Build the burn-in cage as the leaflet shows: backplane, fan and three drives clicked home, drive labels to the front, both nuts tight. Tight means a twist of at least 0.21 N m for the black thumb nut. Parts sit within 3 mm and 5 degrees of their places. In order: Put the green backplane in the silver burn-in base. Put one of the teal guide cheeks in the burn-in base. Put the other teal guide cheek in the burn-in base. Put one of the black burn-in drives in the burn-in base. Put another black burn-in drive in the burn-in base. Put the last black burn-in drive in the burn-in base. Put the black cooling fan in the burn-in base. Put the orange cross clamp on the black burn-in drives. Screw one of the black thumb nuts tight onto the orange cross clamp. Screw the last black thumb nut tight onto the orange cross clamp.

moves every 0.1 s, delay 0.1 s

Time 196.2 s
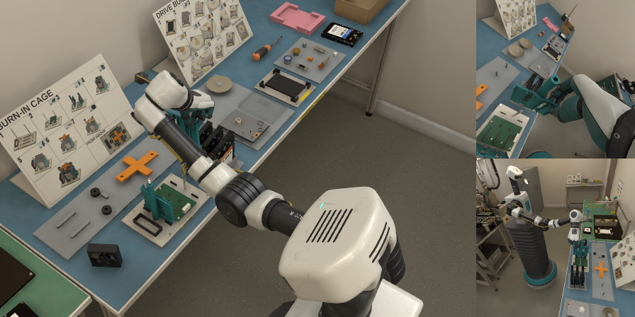C548 R467749502499600501559500581003t514537624i525555625m506555625r490543556l478542551e499734424

R491501483504504502500
R492502485504503502500
R494502488503502501500
R498502493
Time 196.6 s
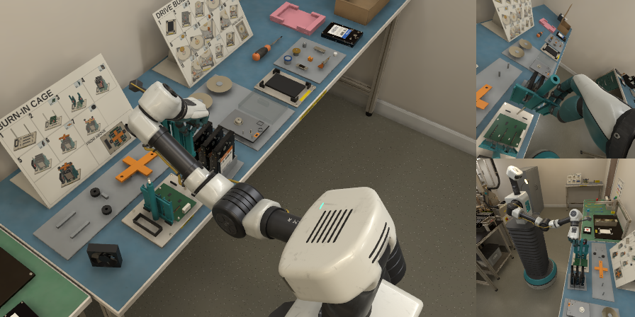C548 R463751497497600506562498578003t514537624i525555625m506555625r490543556l478542551e497737420

R500501497
hold
hold
hold
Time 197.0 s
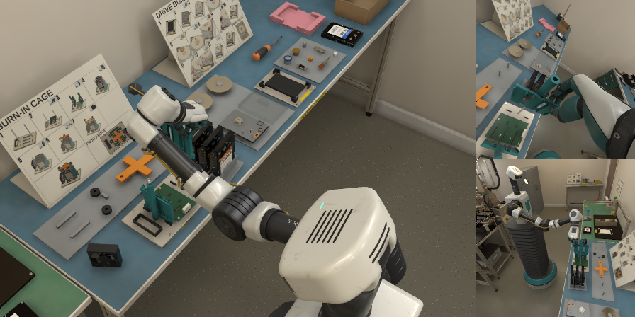C548 R463751497497600506563497578003t514537624i525555625m506555625r490543556l478542551e497738420

R500498498
R499498498
R499500498t503522491i497490496
R499501498
R500503497
R500504498
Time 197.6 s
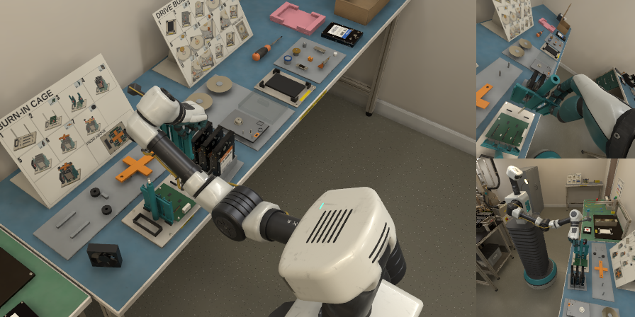C548 R463752497497600506563497578003t514537624i524555625m506555625r490543556l478542551e497738419

R500504498
R500504499
R500503499
hold
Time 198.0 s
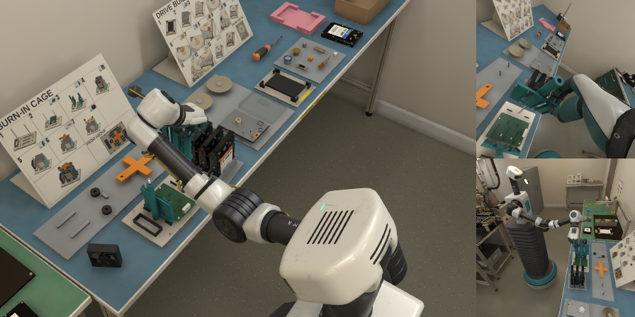C548 R463753496497600506563497578003t514537624i524554625m506555625r490543556l478542551e498739419

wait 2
R500499498
R500498498
R500495498
R501492498
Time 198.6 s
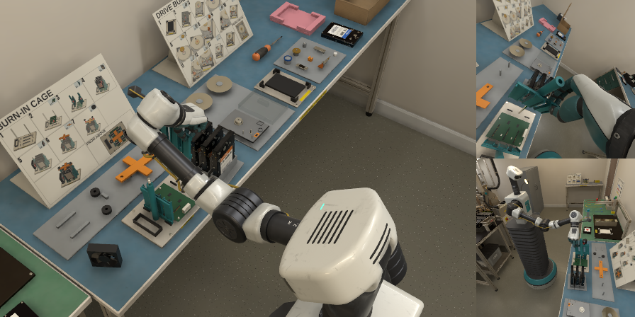C548 R463754497497600506563497578003t514537624i524554625m506555625r490543556l478542551e498739419

R501492498
R501493498
hold
hold
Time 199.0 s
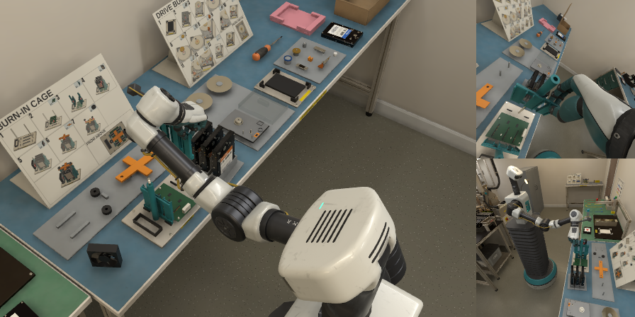C548 R463752497497600506563497578003t514537624i524555625m506555625r490543556l478542551e497738419

hold
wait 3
R500498498
R500500498
R500501498
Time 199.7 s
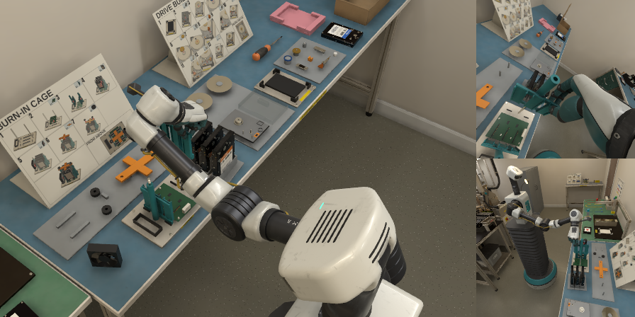C548 R463752497497600506563497578003t514537624i524555625m506555625r490543556l478542551e497738419

R500503498
R500504498
R501504498
R501502498
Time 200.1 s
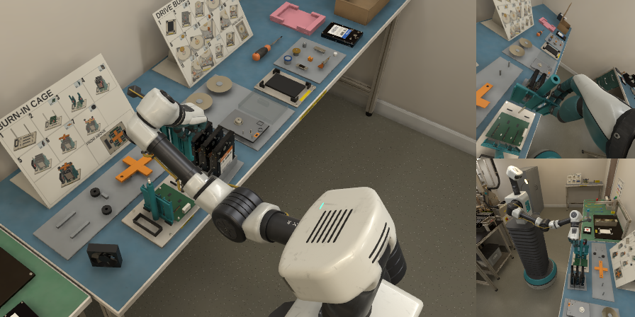C548 R463754496497600506563497578003t514537624i524555625m506555625r490543556l478542551e498739419

hold
hold
hold
R501502499500500501500
R501508499500499501500
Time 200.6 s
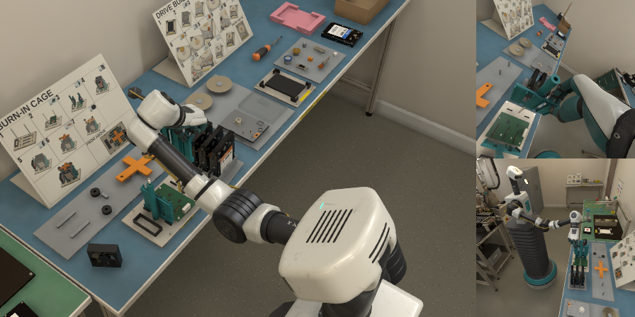C548 R463755497496600506563498578003t514537624i524555625m506555625r490543556l478542551e498740419

R501520499
R501530498
R501539498
R500541498
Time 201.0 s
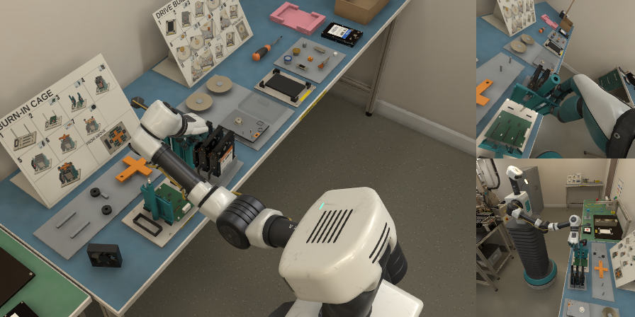C548 R463767497496600505562498579003t514537624i524555625m506555625r490543556l478542551e501745417

R500541498
R500541498
R501542498
R501540498
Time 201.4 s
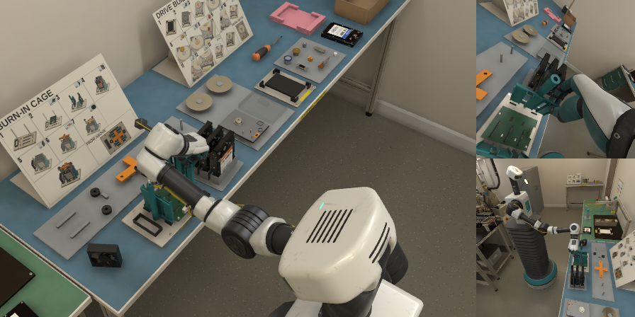C548 R463785497496600506562498578003t514537624i524555625m506555625r490543556l478542551e503751415

R501532498
R500522499
R500510499
Rt504521491i497489495m499490495
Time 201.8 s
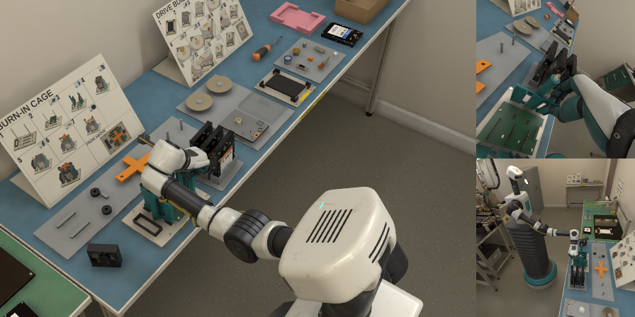C548 R463796497496600505562498579003t514537624i524555625m506555625r490543556l478542551e504752414

hold
R501497498
hold
hold
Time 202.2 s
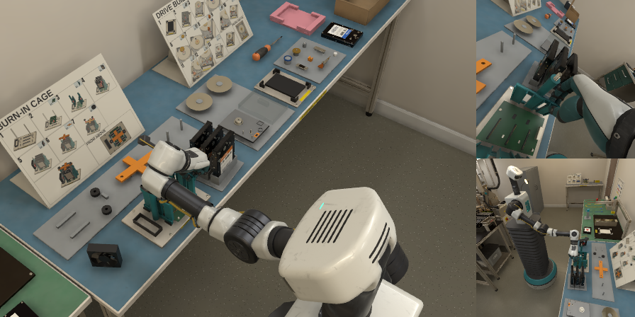C548 R463796497496600506562498579003t515537624i523555625m506555625r490543556l478542551e504753414

hold
R501498499
R500499498
R500501498
R500503498501499500500
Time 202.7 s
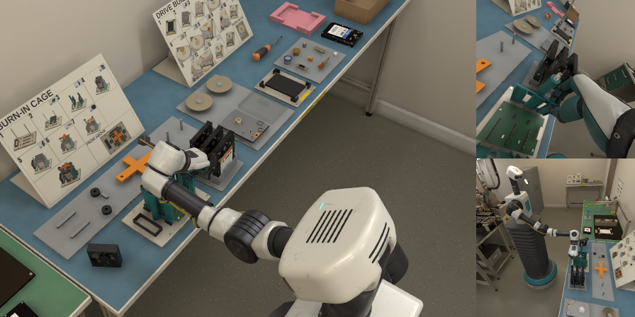C548 R463796497496600506562498579003t515537624i523555625m506555625r490543556l478542551e504752414

R501504499
R501502498
R500500499
R500499498
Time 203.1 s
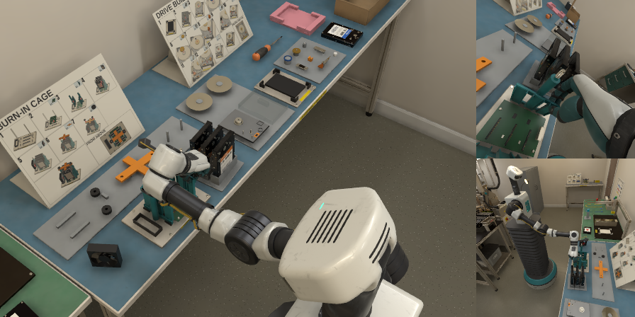C548 R463798497496600506561497579003t515537624i523555625m506555625r490543556l478542551e504753414

hold
hold
R501498499t503521492i498488495
hold
hold
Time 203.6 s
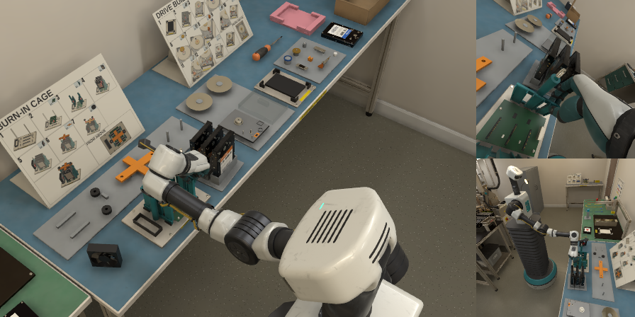C548 R463799497496600506561497579003t515537624i523555625m506555625r490543556l478542551e504753414

hold
Rt502516494i499492497m500493497
R500497498t501506498i500497499m500497499
Rt500499500i500501500m500501500
Rt500497500i500503500m500503500
hold
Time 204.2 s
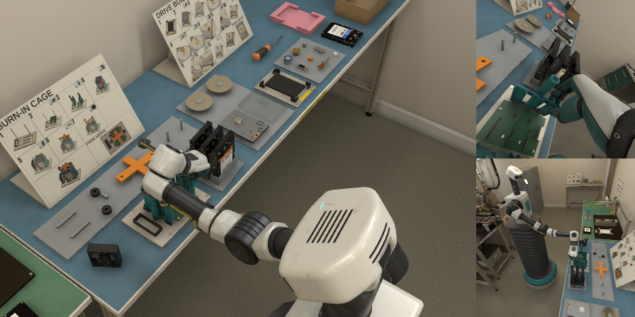C548 R463798497496600506561497579007t514534624i524556625m506557625r490543556l478542551e504753414

Ri499502500m500502500
Ri499502500r500500501l500500501
Ri500502500m500502500r500498504l500498504
Rr500499503l500499503
Ri500501500r500498506l500499504
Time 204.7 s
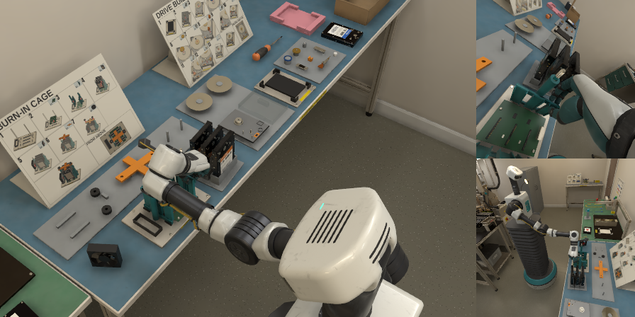C548 R463798497496600506561497579011t515533624i524559625m506559625r490542558l478541553e504753414

Ri500501500r500500504
Rr500500504l501498504
Rr500500502
Rr500500502l501499503
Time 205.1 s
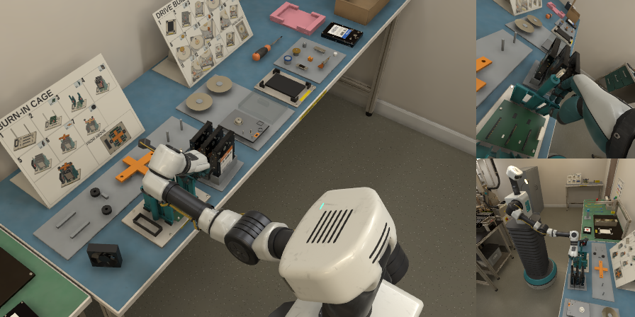C548 R463798497496600506561497579012t515533624i524560625m506560625r490541563l478540556e504753414

R501497499
R501492499r500500502
R500485499500499500500t500494500i500506500m500506500r500499501
R500476499499493499500r500499501
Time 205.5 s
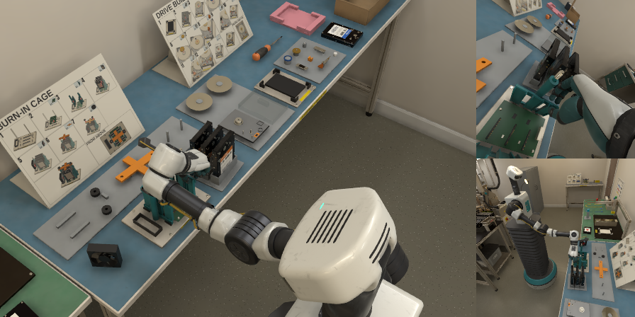C548 R463797497496600506561497579012t515533624i524560625m506560625r490541566l479539559e504753414

R500468499499486499500
R501465498498479499500
R501463499498475499500
R501463502498473498500
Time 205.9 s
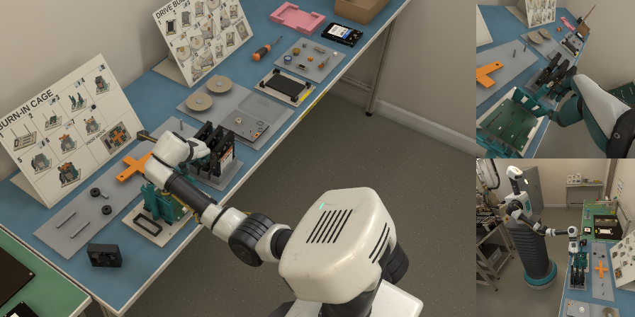C548 R463783497496600503538499593024t515527624i524566625m506566625r490540566l479539559e508756414

R501464505498473498500
R502466510498472499500
R503468515498472499500
R504469519498472499500
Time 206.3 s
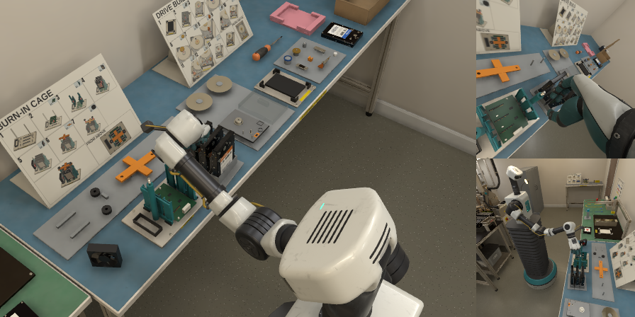C548 R463771500498600499504501600024t515527624i524566625m506566625r490540566l479539559e510755418

R504470520498473499500
R504471520499474499500
R503473519499476499500
R503480514499482499500
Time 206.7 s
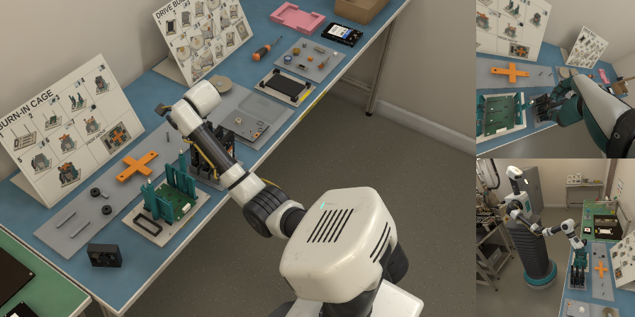C548 R465759510501600496463504593024t515527624i524566625m506566625r490540566l479539559e515745431

R502486508499489500500
R501493502500494500500
hold
hold
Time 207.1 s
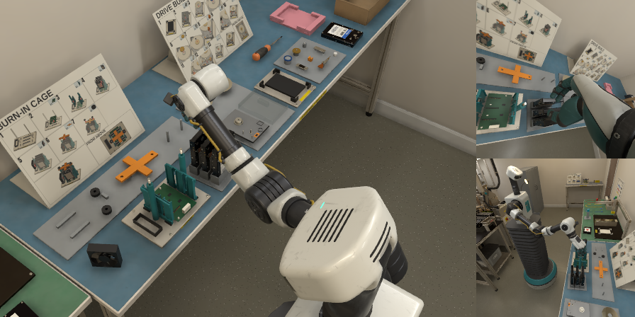C548 R466756512502600495453505588024t515527624i524566625m506566625r490540566l479539559e515741433

hold
B499496503
B496488507
B494480512
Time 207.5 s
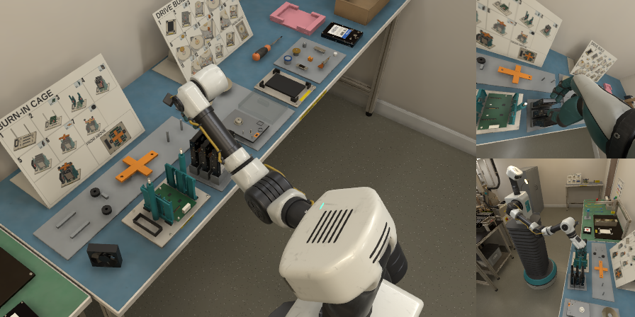C548 R465755512503600496452505588024t515527624i524566625m506566625r490540566l479539559e517742435

B492473516
B490466519
B489462521
B489460523
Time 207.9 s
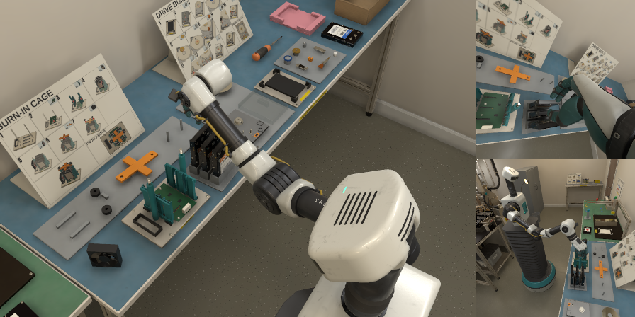C548 R467756517503600496448505585024t515527624i524566625m506566625r490540566l479539559e521742440

B489461523
B489462523
B490465521
B492471517
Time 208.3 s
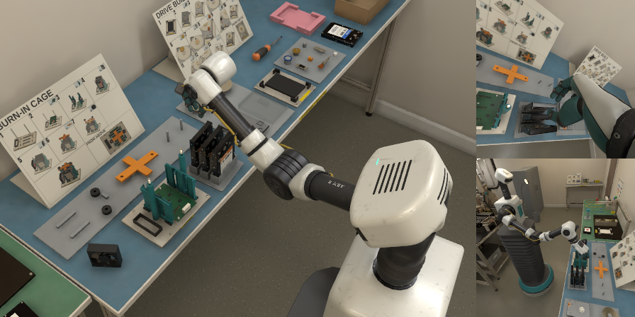C548 R468756525503600496442505581024t515527624i524566625m506566625r490540566l479539559e528742453

B493478513
B495486508
hold
hold
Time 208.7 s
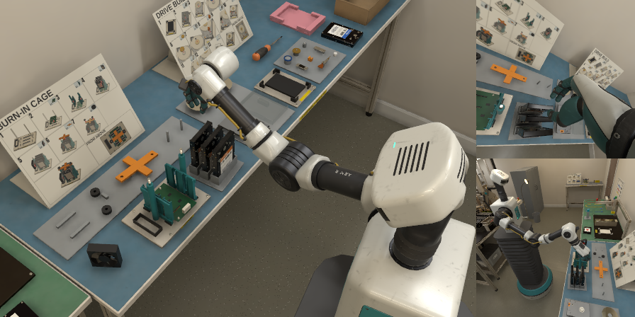C548 R469756527503600496440505580024t515527624i524566625m506566625r490540566l479539559e530742457

hold
hold
hold
hold
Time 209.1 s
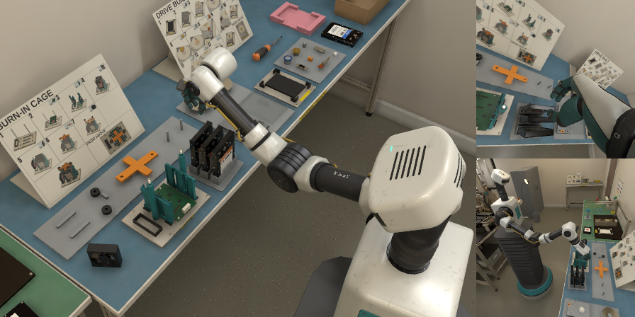C548 R468756526503600496440505580024t515527624i524566625m506566625r490540566l479539559e530742457

hold
hold
hold
hold
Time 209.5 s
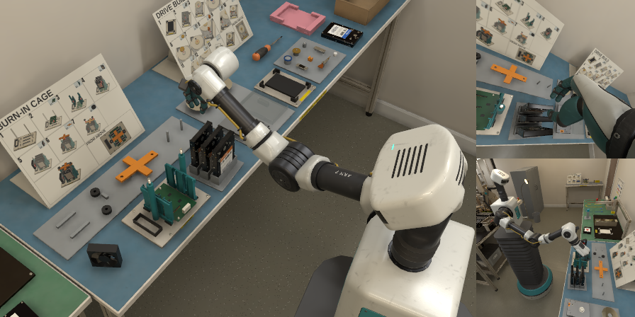C548 R469756527503600496440505580024t515527624i524566625m506566625r490540566l479539559e530742457

hold
R501505501500496500500
R501513504500492499500
R501525507499485499500
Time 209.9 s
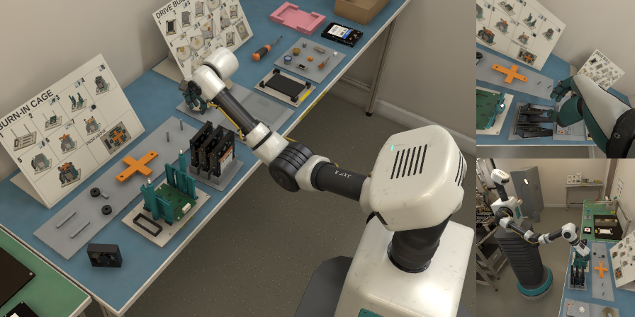C548 R469759528504600496435506576024t515527624i524566625m506566625r490540566l479539559e531742458

R500532509499480499500
R501535510499479499500
R501532509499481499500
R500525505499487500500
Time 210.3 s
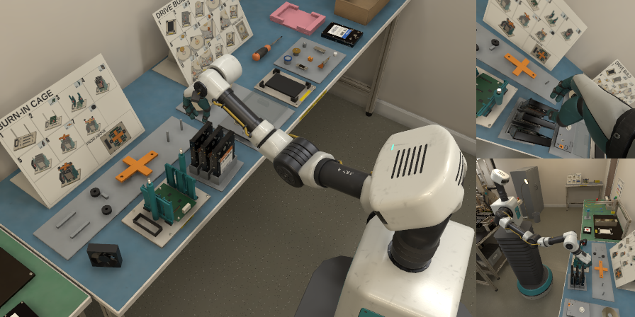C548 R469773532507600495417509555024t515527624i524566625m506566625r490540566l479539559e534740461

R500517502500493500500
R500509499
R501503498
hold
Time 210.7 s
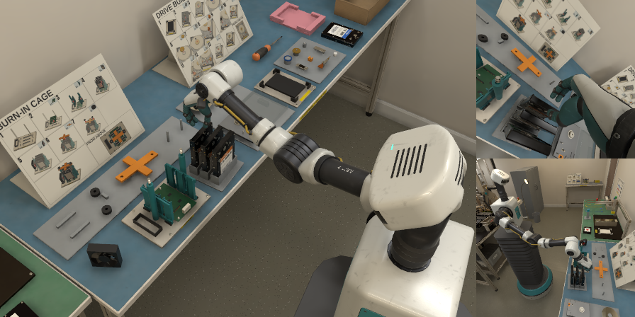C548 R468778533508600496414509550024t515527624i524566625m506566625r490540566l479539559e534740461

hold
R501498499
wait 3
R501500498
R501503498
